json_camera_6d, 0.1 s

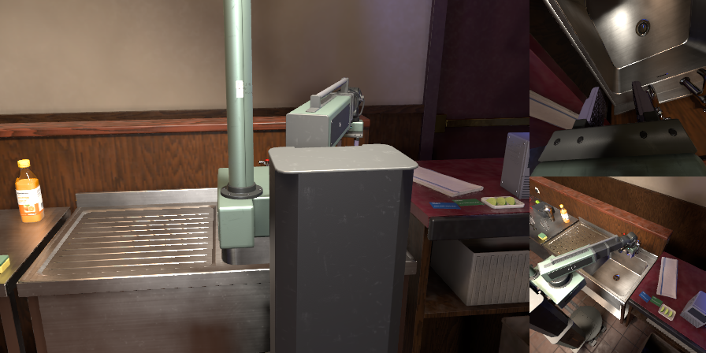R 288 -92 1615, 0 95 30, -99 -3 11, 44. Base. Camera 966, -1 -95 -30
{"arm": {"position": [0.288, -0.092, 1.615], "rotation": [-0.119, 0.296, -0.948, -0.993, -0.034, 0.114], "gripper": 0.044}, "base": [0.000, 0.000, 0.000]}

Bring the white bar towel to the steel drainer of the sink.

{"arm": {"position": [0.334, -0.092, 1.611], "rotation": [-0.231, 0.286, -0.930, -0.973, -0.061, 0.223], "gripper": 0.044}, "base": [0.000, 0.000, 0.000]}
